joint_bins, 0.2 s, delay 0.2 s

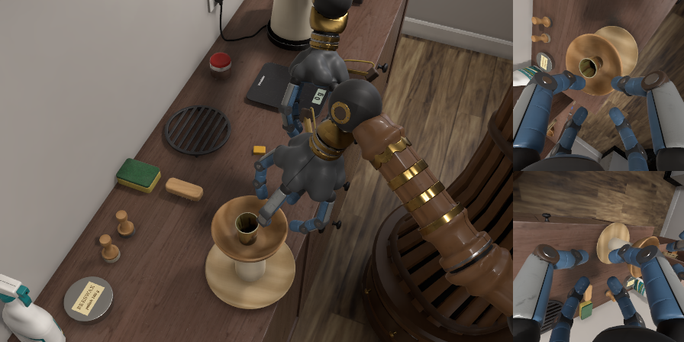R joints 65 76 -81 137 76 -75 64, 572 -134 1059, 34 43 -84, 92 3 39, 52, tips 0 -36 179, 36 0 179, 0 36 179, -36 0 179. L joints 32 79 -70 110 66 -99 96, 723 48 1096, 36 -11 -93, -85 -46 -27, 63, tips 0 42 179, 42 0 179, 0 -41 178, -41 0 179. Torso joints 305. Camera 996 584 1981, -24 -57 -79, -92 39 0

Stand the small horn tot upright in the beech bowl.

128 128 128 128 128 128 128 68 128 128 128 128 128 128 128 128 128 128 128 128 136 126 130 141 126 126 131 82 128 128 128 128 128 128 128 128 128 128 128 128 128
